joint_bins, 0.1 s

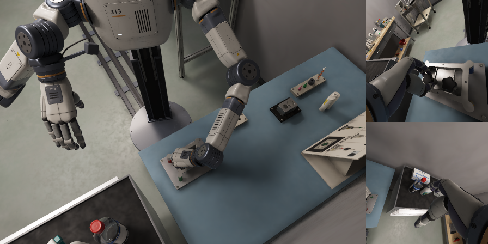R joints 86 32 -45 107 60 -115 53, 543 -153 551, 0 0 -100, 100 0 0, 96, tips 15 -12 123, 21 106 124, 4 106 125, -13 107 122, -28 104 102. L joints 55 27 -71 66 99 -77 -92, 527 107 103, 0 0 -100, 50 87 0, 22, tips 19 -29 124, 24 -66 125, 6 -67 125, -10 -43 56, -22 -41 51. Torso joints 859. Base. Camera 907 81 1156, -47 4 -88, 15 99 -4

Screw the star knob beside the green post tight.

128 128 128 128 128 128 128 255 128 128 128 128 128 128 128 128 128 128 128 128 128 128 128 129 126 127 125 128 124 122 19 128 128 128 128 128 128 128 128 128 128 128 128 128 128 128 128 128 128 128
